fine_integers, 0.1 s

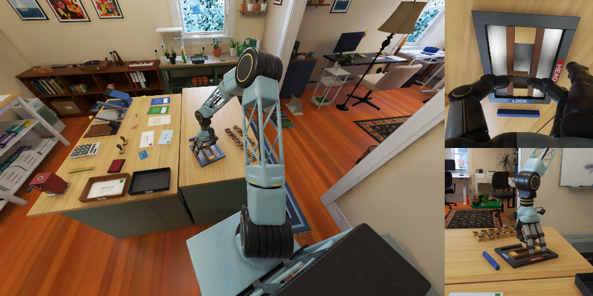R 721 -71 56, 0 0 -100, -5 100 0, 32, tips 0 -30 158, 30 100 173, 0 25 160, -30 100 174. Camera 11 168 845, 60 -31 -74, -45 -89 0
72099,-7125,5591,781,-31398,24,3169,0,-2956,15792,3034,10027,17347,0,2543,16033,-3034,10016,17361

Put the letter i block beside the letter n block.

69313,-9973,6075,768,-31395,3,1722,0,-2729,15654,3034,10019,17302,0,2077,15873,-3034,9997,17369
